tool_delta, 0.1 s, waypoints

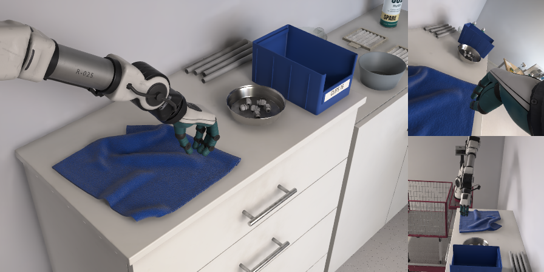R -25 744 904, 0 100 0, 80 0 59, 5, tips 15 37 124, 21 57 126, 4 57 125, -13 57 122. Camera 1783, 0 62 78, 100 0 0

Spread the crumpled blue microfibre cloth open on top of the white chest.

R517437491501501454501t500500500i500500500m500501500
